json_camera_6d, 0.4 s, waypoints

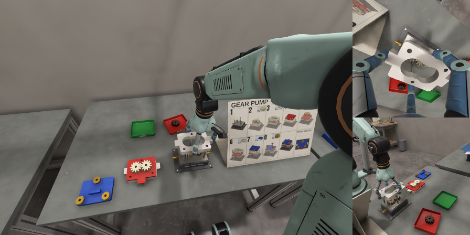R 95 93 590, 0 72 70, -99 11 -11, 103, tips 0 -60 147, 51 29 147, -51 29 147. Base. Camera 619, 0 -71 -70
{"arm": {"position": [0.095, 0.093, 0.590], "rotation": [0.153, 0.688, -0.710, -0.988, 0.107, -0.109], "gripper": 0.103, "thumb": [0.000, -0.060, 0.147], "index": [0.051, 0.029, 0.147], "middle": [-0.051, 0.029, 0.147]}, "base": [0.000, 0.000, 0.000]}

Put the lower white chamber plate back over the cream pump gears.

{"arm": {"position": [0.095, 0.107, 0.602], "rotation": [0.153, 0.688, -0.709, -0.988, 0.106, -0.110], "gripper": 0.088, "thumb": [0.000, -0.052, 0.147], "index": [0.035, 0.022, 0.147], "middle": [-0.035, 0.023, 0.147]}, "base": [0.000, 0.000, 0.000]}
